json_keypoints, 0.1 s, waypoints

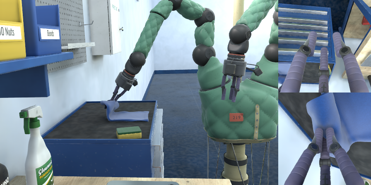R 142 -647 93, -11 -55 -83, -2 83 -55, 8. L 399 -130 151, 0 -13 -99, 85 53 -7, 32. Camera 1480 -367 388, -98 -11 -19, -10 99 -4
{"right": {"points": [155.2, -580.6, 191.9, 142.5, -658.2, 100.2, 141.8, -634.9, 84.8]}, "left": {"points": [399.6, -114.7, 270.2, 421.4, -116.5, 149.3, 377.1, -144.1, 153.1]}}

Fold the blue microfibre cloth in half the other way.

{"right": {"points": [141.2, -459.4, 159.1, 142.0, -550.2, 79.7, 142.2, -532.2, 62.9]}, "left": {"points": [400.4, -113.7, 270.2, 421.5, -117.2, 149.2, 377.1, -144.6, 153.6]}}
